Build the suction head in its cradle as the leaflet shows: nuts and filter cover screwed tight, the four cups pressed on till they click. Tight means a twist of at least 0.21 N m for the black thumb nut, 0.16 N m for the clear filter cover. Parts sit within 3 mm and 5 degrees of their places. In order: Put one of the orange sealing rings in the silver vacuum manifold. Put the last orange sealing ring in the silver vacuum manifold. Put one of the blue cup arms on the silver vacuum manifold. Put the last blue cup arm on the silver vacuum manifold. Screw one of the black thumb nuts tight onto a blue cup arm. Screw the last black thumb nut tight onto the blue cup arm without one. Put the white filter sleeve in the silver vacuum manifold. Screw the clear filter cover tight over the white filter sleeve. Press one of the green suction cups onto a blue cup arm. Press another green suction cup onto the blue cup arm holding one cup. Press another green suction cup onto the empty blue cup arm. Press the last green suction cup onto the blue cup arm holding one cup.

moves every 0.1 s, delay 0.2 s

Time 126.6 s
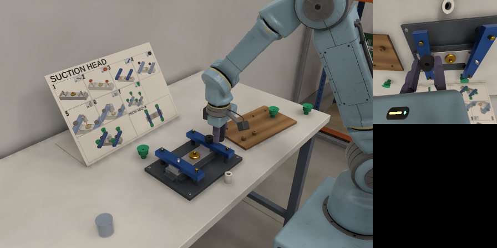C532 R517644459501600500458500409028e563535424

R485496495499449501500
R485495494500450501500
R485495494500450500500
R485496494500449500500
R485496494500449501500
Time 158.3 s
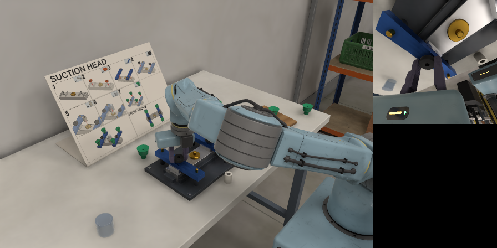C532 R493652449500600501596500528028e521583374

R500501499499501500510
hold
hold
R500495499
R500486499
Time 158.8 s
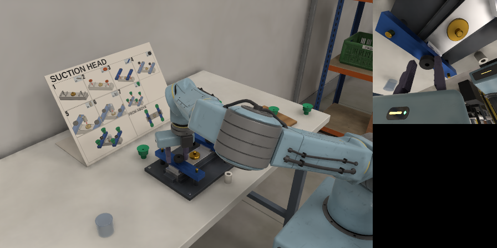C532 R493652449499600500596501526038e521583374

R507479499500495500500
R518479498500488500500
R530487497500477500500
R539497495500463499500
R543505493500454499500
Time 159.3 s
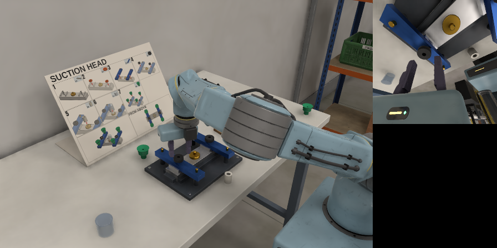C532 R498644448499600500592501538038e528572373

R543510494500452500500
R541514496500456500500
R536518497500466499500
R525521498500479499500
R513522498500491499500
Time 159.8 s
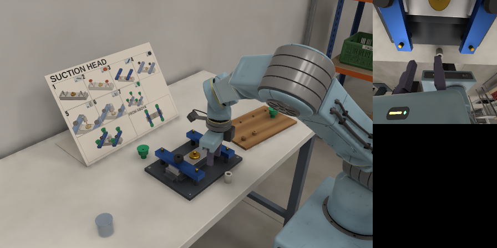C532 R521649445499600500536500593038e541554379

R505517499
hold
hold
hold
hold
